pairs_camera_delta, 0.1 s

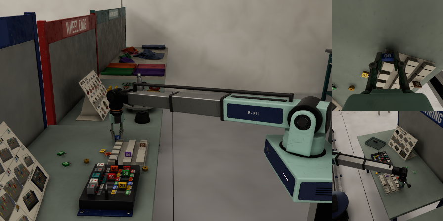R -263 138 1722, -2 94 33, 95 -9 30, 28. Base. Camera 1578, 2 -95 -32

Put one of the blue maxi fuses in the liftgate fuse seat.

position x=+0 y=-14 z=-5 grip=-12
